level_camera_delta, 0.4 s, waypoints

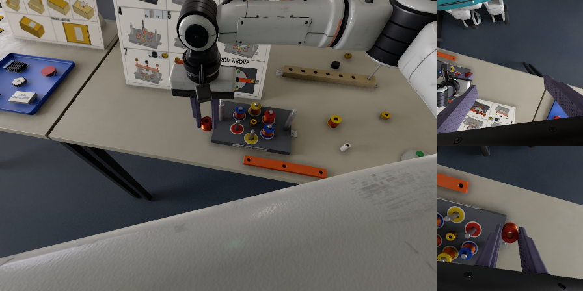R -32 430 320, -1 100 1, -100 -1 7, 30. L -262 29 207, 0 100 0, -97 0 -24, 128. Base. Head -14 60. Camera 511, 0 87 50, 100 0 0

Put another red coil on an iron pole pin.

R577487519499495499470 L500500500500500500500 B500500500
